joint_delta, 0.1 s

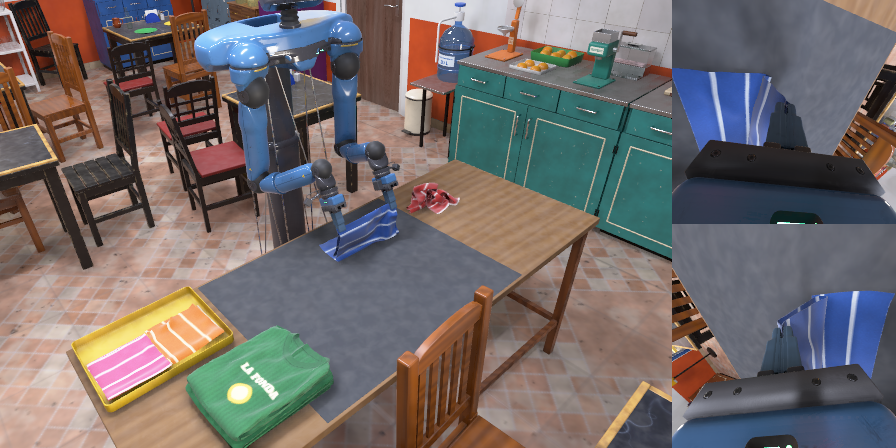R joints -18 -10 129 -10 -94 -71, 439 -136 946, 46 -3 -89, -89 5 -46, 3. L joints -19 -9 126 -7 -91 -76, 447 120 935, 46 -2 -89, 89 -5 46, 3. Torso joints 721. Base. Camera 1600 -1104 1981, -64 52 -56, 65 76 -3

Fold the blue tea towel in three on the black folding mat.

R506514485504496495499 L502510485500503498497 B500500500
